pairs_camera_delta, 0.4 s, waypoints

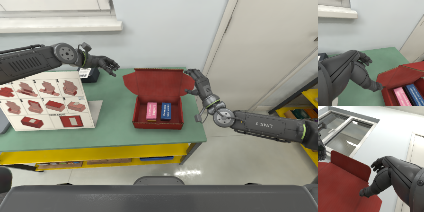R 119 -103 508, -51 -38 77, -11 -86 -49, 68, tips 12 1 105, 17 83 104, 3 79 105, -10 79 102, -23 79 90. L -208 -170 567, 70 48 53, 5 71 -71, 64, tips 13 -1 104, 18 -77 105, 4 -78 105, -11 -78 102, -23 -78 90. Base. Head 0 54. Camera 1364, 0 -58 -81

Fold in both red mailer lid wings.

R: position x=+36 y=+4 z=-3 rotation rx=-18.6 ry=-2.9 rz=+7.1 grip=-2 thumb thumb_x=+0 thumb_y=+0 thumb_z=+0 index index_x=+1 index_y=-4 index_z=+1 middle middle_x=+0 middle_y=+0 middle_z=+0 ring ring_x=+0 ring_y=+1 ring_z=+0 little little_x=+0 little_y=+1 little_z=+0 | L: position x=+0 y=+0 z=+0 grip=-1 thumb thumb_x=+0 thumb_y=+1 thumb_z=+0 index index_x=+0 index_y=+0 index_z=+0 middle middle_x=+0 middle_y=+0 middle_z=+0 ring ring_x=+0 ring_y=+0 ring_z=+0 little little_x=+0 little_y=+0 little_z=+0 | base forward=+0 left=+0 turn_left=+0.0 | head pan=-0.1 tilt=+0.0
